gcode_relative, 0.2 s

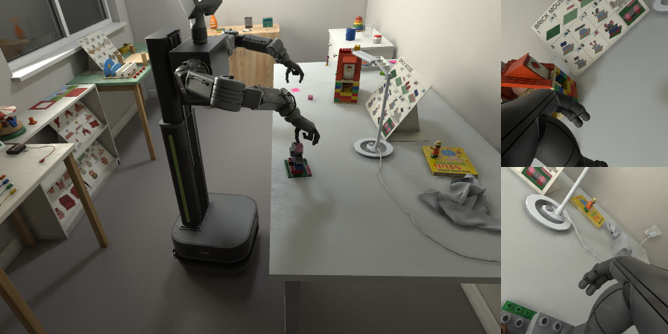R 503 -188 870, 0 0 -100, 100 0 0, 49, tips 13 9 104, 20 70 105, 6 70 105, -8 34 56, -18 33 50. L 402 402 907, 0 0 -100, -98 -18 0, 52, tips 13 -7 104, 20 -71 105, 6 -72 105, -8 -34 55, -18 -33 50. Base. Camera 554 -1363 1527, -20 81 -55, 98 20 -6

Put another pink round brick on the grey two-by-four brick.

T1 G91 G1 X-0.3 Y-0.2 Z8.6
T2 G91 G1 X0.2 Y0.9 Z-0.3 A0.0 B0.0 C0.0 S45.6
T2 M100 (thumb) 0.0 -2.5 0.0
T2 M100 (index) -0.5 1.4 0.0
T2 M100 (middle) 0.0 2.5 -0.5
